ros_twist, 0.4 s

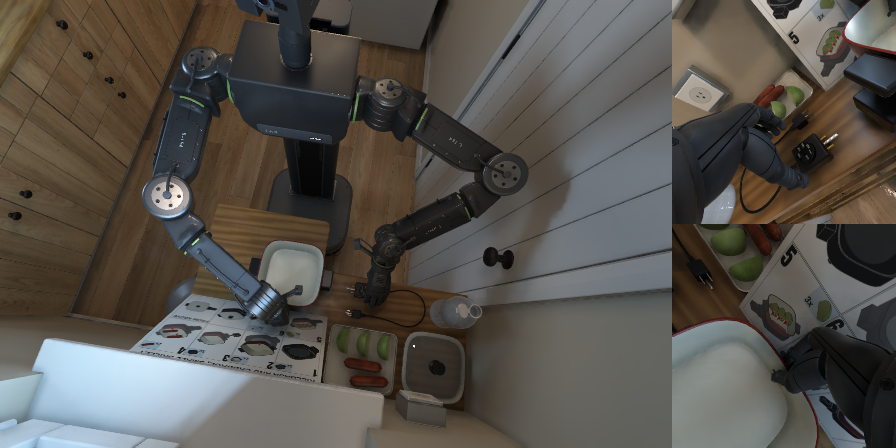R 542 35 74, -49 -6 -87, 83 28 -48, 0, tips 14 33 104, 18 44 106, 3 41 105, -9 36 100, -23 40 92. L 462 269 80, 0 0 -100, -100 0 0, 66, tips 13 0 105, 18 -78 105, 3 -79 105, -10 -79 102, -24 -79 90. Base. Camera 581 132 1007, -30 1 -95, -15 99 6

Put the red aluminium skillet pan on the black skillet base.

right_twist: {linear: {x: -0.001, y: 0.001, z: -0.003}, angular: {x: -0.01, y: 0.00, z: -0.05}}
right_gripper: {position: 0.000}
right_thumb: {thumb_x: 0.000, thumb_y: 0.000, thumb_z: 0.000}
right_index: {index_x: 0.000, index_y: 0.000, index_z: 0.000}
right_middle: {middle_x: 0.000, middle_y: 0.000, middle_z: 0.000}
right_ring: {ring_x: 0.000, ring_y: 0.000, ring_z: 0.000}
right_little: {little_x: 0.000, little_y: 0.000, little_z: 0.000}
left_twist: {linear: {x: 0.000, y: 0.000, z: 0.000}, angular: {x: 0.00, y: 0.00, z: 0.00}}
left_gripper: {position: 0.067}
left_thumb: {thumb_x: 0.000, thumb_y: 0.000, thumb_z: 0.000}
left_index: {index_x: 0.000, index_y: 0.000, index_z: 0.000}
left_middle: {middle_x: 0.000, middle_y: 0.000, middle_z: 0.000}
left_ring: {ring_x: 0.000, ring_y: 0.000, ring_z: 0.000}
left_little: {little_x: 0.000, little_y: 0.000, little_z: 0.000}
cmd_vel: {linear: {x: 0.000, y: 0.000}, angular: {z: 0.000}}
